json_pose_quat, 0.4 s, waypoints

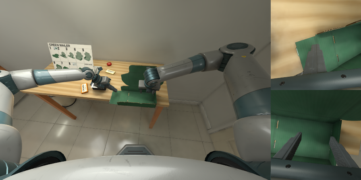R 543 -88 918, 34 -3 -94, -8 -100 0, 80. L 597 170 868, 12 -53 -84, -17 -84 51, 0. Base. Head 0 52. Camera 130 2 1474, 61 0 -79, 0 -100 0
{"right": {"position": [0.543, -0.088, 0.918], "rotation": [0.008, 0.984, -0.041, 0.171], "gripper": 0.080}, "left": {"position": [0.597, 0.170, 0.868], "rotation": [0.272, 0.957, -0.064, 0.082], "gripper": 0.000}, "base": [0.000, 0.000, 0.000], "head": [0.001, 0.907]}

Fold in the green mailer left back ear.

{"right": {"position": [0.543, -0.081, 0.881], "rotation": [0.009, 0.971, -0.040, 0.237]}, "left": {"position": [0.659, 0.155, 0.861], "rotation": [0.366, 0.930, -0.034, -0.021]}, "head": [-0.001, 0.907]}
